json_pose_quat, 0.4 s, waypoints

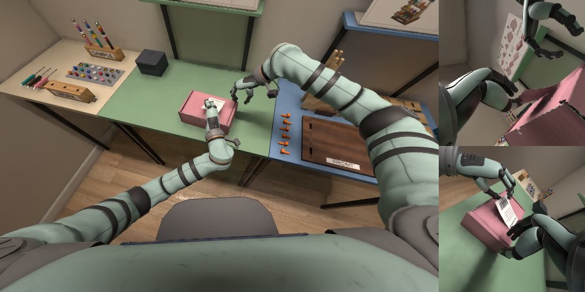R 539 -108 117, 1 -1 -100, 38 92 0, 26, tips 12 20 105, 18 59 105, 3 59 105. L 508 16 114, 86 22 -46, -45 -8 -89, 14, tips 13 -26 104, 17 -52 105, 4 -52 105. Base. Camera 128 -4 546, 45 -2 -89, -4 -100 0
{"right": {"position": [0.539, -0.108, 0.117], "rotation": [0.007, 0.194, 0.981, -0.001], "gripper": 0.026, "thumb": [0.012, 0.020, 0.105], "index": [0.018, 0.059, 0.105], "middle": [0.003, 0.059, 0.105]}, "left": {"position": [0.508, 0.016, 0.114], "rotation": [0.417, -0.665, 0.536, -0.311], "gripper": 0.014, "thumb": [0.013, -0.026, 0.104], "index": [0.017, -0.052, 0.105], "middle": [0.004, -0.052, 0.105]}, "base": [0.000, 0.000, 0.000]}

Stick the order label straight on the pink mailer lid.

{"left": {"position": [0.505, 0.017, 0.101], "rotation": [0.416, -0.665, 0.536, -0.311], "gripper": 0.013, "thumb": [0.013, -0.027, 0.104]}, "base": [0.000, 0.000, 0.001]}
